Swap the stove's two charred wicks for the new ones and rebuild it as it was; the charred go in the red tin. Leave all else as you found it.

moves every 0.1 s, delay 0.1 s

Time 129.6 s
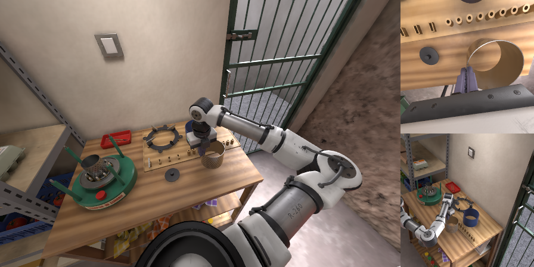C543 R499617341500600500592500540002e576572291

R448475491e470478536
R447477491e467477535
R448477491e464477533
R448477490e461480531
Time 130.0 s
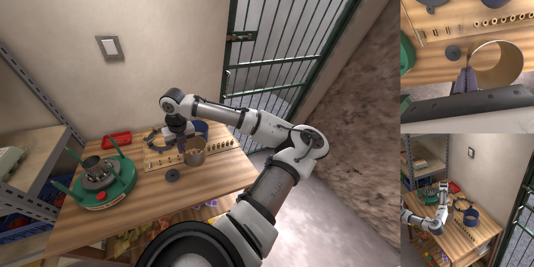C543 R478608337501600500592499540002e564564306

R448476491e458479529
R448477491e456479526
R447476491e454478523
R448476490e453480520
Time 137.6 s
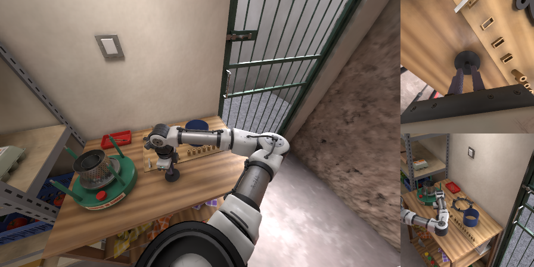C543 R465640334500600500512500599020e554580316

R500502500500500500508
R500505500
R500507500
R500507500
R500508500
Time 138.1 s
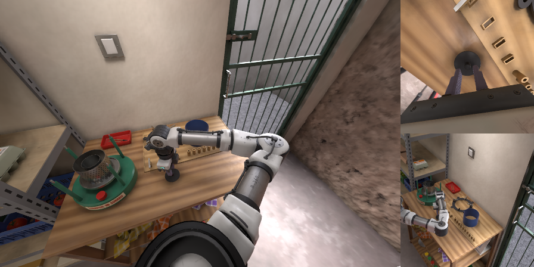C543 R465641334500600500512500599028e554581316

R500511500
R500514500
R500516500
R500511500e500501500
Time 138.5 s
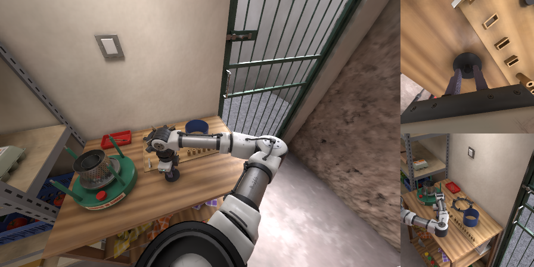C543 R465646334500600500512500599028e554584316

Re498497501
hold
hold
R500500500500500500472
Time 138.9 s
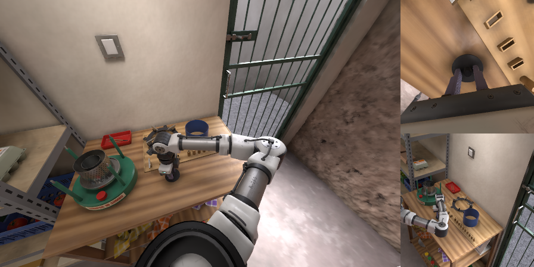C543 R465649334500600500512500599028e554584316

hold
hold
hold
hold
hold
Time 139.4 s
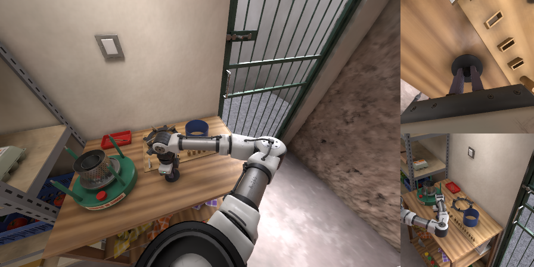C543 R465649334500600500512500599016e554584316

hold
hold
R500491500
R499480500
R498467500
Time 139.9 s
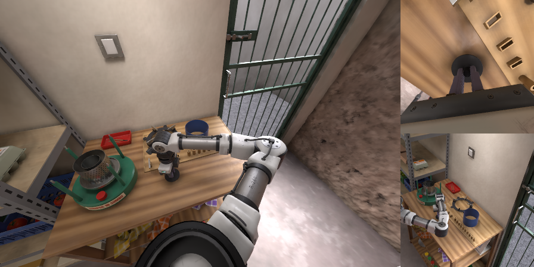C543 R465647334500600500512500599016e554584316

R495457499
R489451499e490473507
R482450498
R474452497
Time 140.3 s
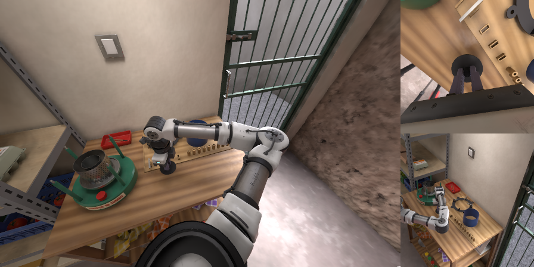C543 R462629334500600500512500599016e552576318

R468457497
R461463496e462477519
R456469495e458476518
R452474494
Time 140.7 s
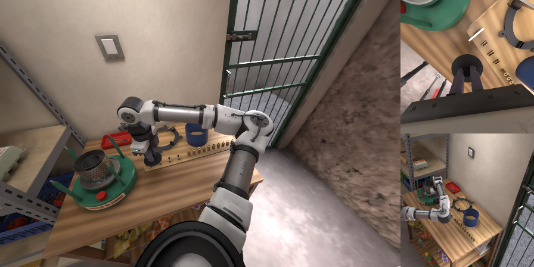C543 R448612332500600500512500599016e540566324

R450479494
R448482494
R448484494e448486509
R448484494e449485505
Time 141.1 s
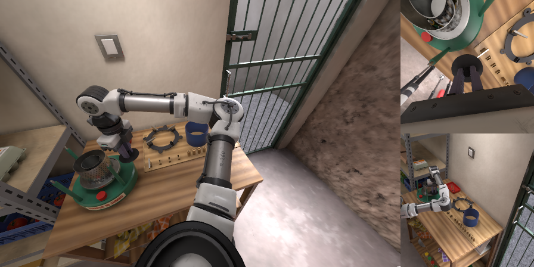C543 R427603329500600500512500599016e519559331

R448483494e448486502
R448483494e448490500
R449486494501500501500e449492497
R455500494e457497496
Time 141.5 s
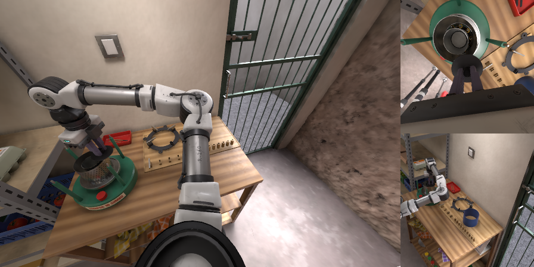C543 R406596327500600500512500599016e497554332

R464514495
R480521498
R492520500
R499511500
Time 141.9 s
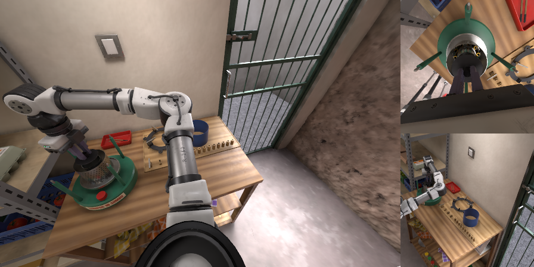C543 R393601325500600500512500599016e483555331

hold
hold
hold
R500502501
R500504501
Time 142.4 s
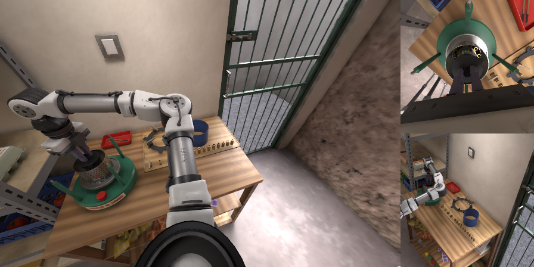C543 R393603325500600500512500599016e483556331

R500506500
R500506500
R500506500
R500505500
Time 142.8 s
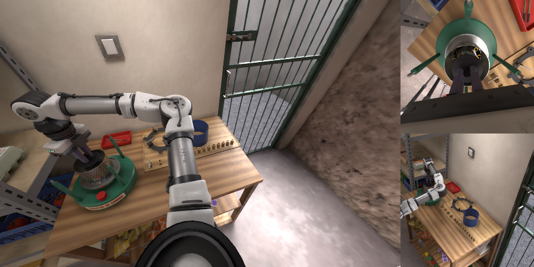C543 R393605325500600500512500599016e483557332

R500505500
R500504500
hold
hold
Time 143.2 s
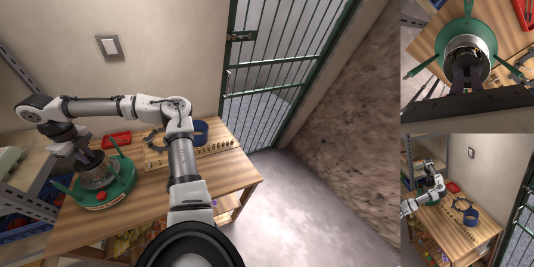C543 R393607325500600500512500599016e483559332

R500500500500500500510
R500500500500500500507
hold
hold
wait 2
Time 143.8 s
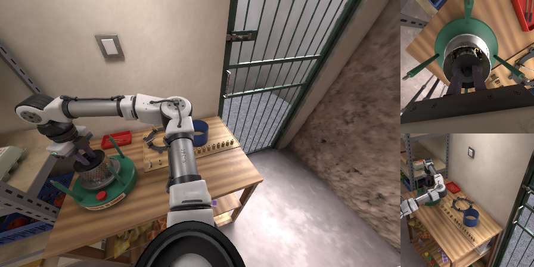C543 R393608325500600500512500599026e483559332

hold
hold
R500491500
R501480500e499488497
R505467502500499500500e503482496
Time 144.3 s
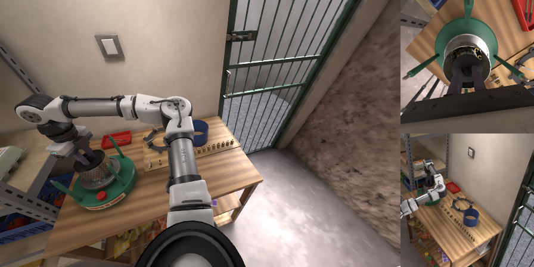C543 R393606325500600500512500599023e483558332

R513462507500498500500e510481496
R528476515500496500500e525492501
R542497522500495499500e540501504
R550510526500494499500
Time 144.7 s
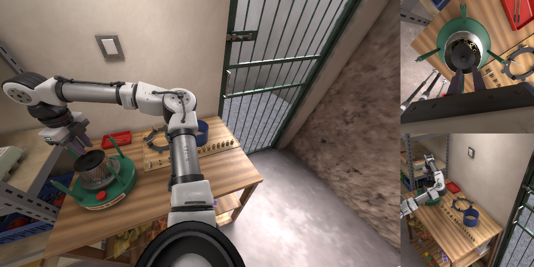C543 R399594328499600501509499600023e488552331

R550513526500493500500
R550513526500493500500e548513500
R550514526500493499500e546512497
R550514526500493499500e544512495
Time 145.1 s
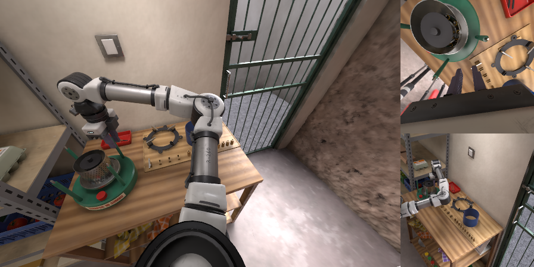C543 R419598339499600501499499600023e508557332

R549513526499493500500e543513493
R549513526499493500500e540513491
R550514526500493499500e538513489
R550513526500493499500e537512487
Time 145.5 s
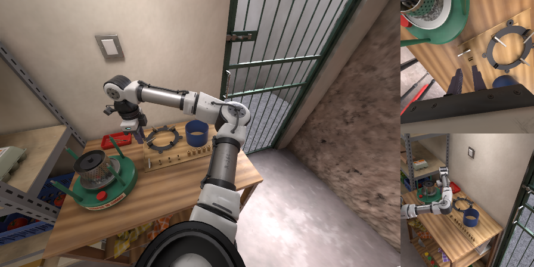C543 R439604350499600500489500599023e526563330

R550513526500493499500e535512486
R549513526500494500500e533512485
R549514525500494500500e530512485
R550513526500493499500e527511485
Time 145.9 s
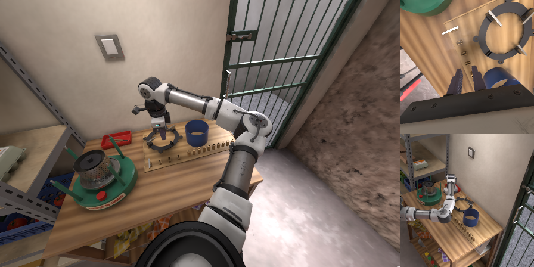C543 R460610361499600500479500598023e541568324

R550513526500493499500e524508485
R549513526500493499500
R549513525500493500500
R547513524500494500500
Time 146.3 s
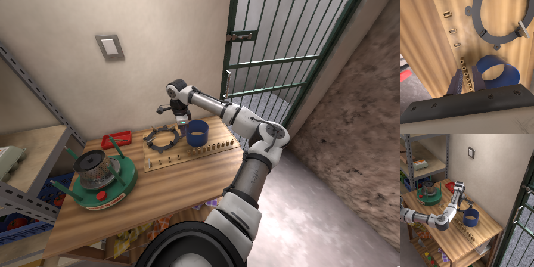C543 R481615372500600500469500595023e552572318

R544512523501494500500e513506490
R533509518501495499500e509500492
R523505511500497499500e504501497
R511503505e502501498
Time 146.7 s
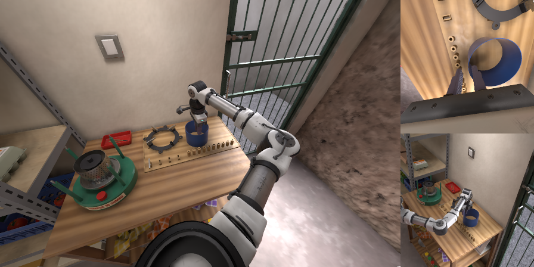C543 R498620381499600501461499592023e557575314

Re501500499
R500501500
hold
hold
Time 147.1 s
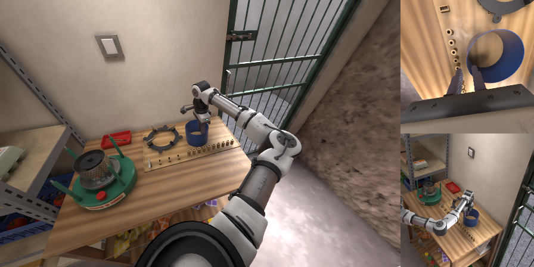C543 R501620383500600500461500592023e558575313

hold
R500508500
R500516500
R500520501
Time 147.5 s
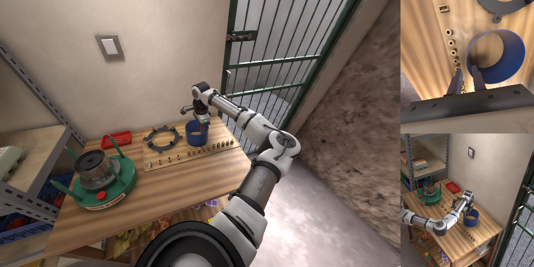C543 R501623383500600500461500592023e558576313

R500518501
R500511500
hold
hold
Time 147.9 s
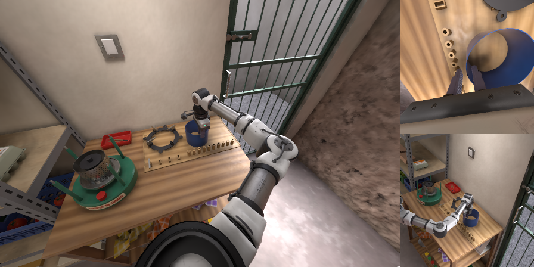C543 R501629383500600500461500592023e558580313

R500500500500500500477
hold
hold
hold
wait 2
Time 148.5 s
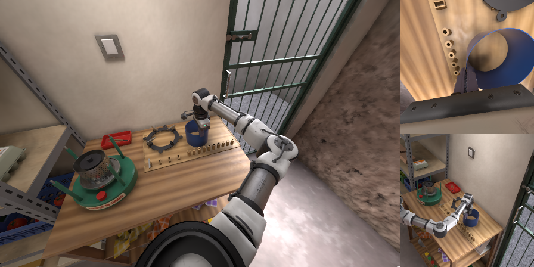C543 R501629383500600500461500592002e558580313

hold
hold
R500491500
R499480499
R497465498e499480500
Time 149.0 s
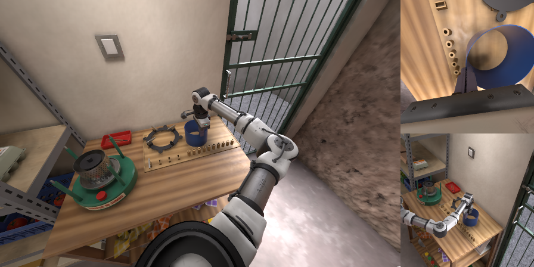C543 R501626383500600500461500592001e558579313

R495455497e497474501
R490449493e496469500
R483450488501500501500e495461498
R476454483e493462498
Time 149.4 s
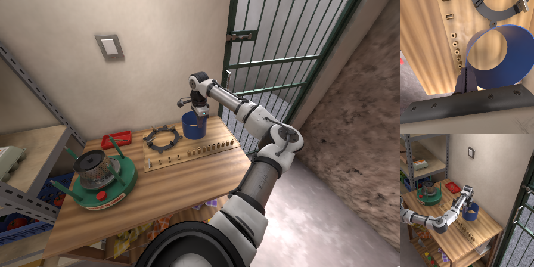C543 R498608380500600500460500592001e556569314

R470459479e491470500
R464467475
R460474472
R458479470e486486506
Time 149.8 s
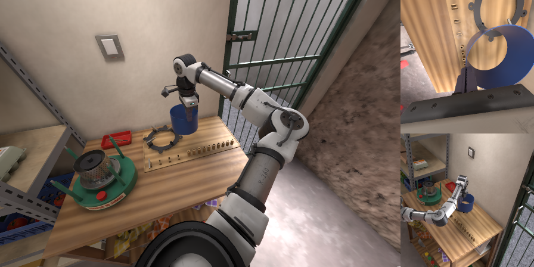C543 R485593371500600501460499592001e553557314

R457482469e484485506
R456484469501500501500e482485507
R456485469e480486508
R456484469e477484508
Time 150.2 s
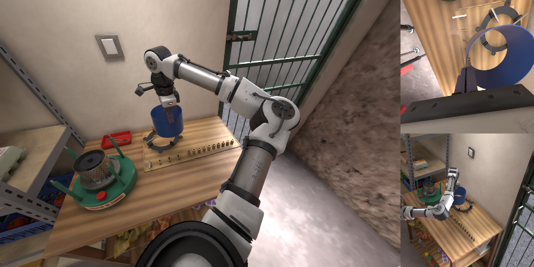C543 R467585358500600501461499592001e546551317

R456484469e474484508
R456484469e472487509
R457484469e468492512
R457484469501500501500e467490510
